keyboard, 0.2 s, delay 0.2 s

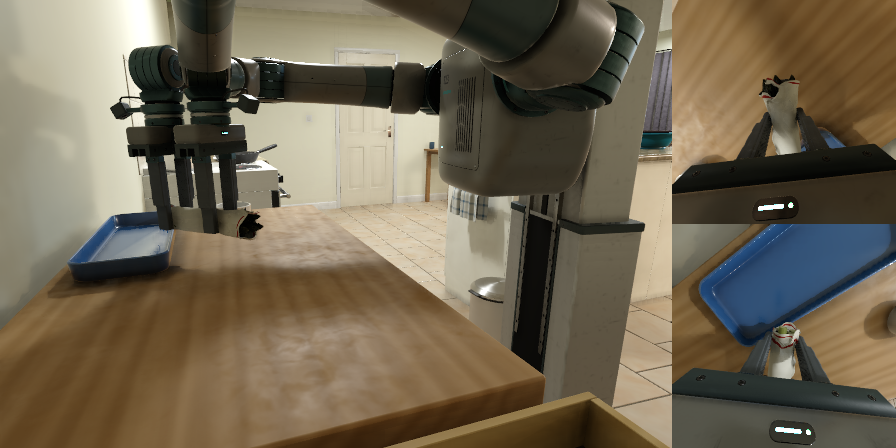R -294 163 708, 1 100 0, 36 0 93, 44. L -203 163 675, 1 100 0, -36 0 -93, 46. Base. Camera 235, 0 24 97, 100 2 0

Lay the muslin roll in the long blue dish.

R> a24 r1 w21 e8 x1 L> a32 w10 e8 x1
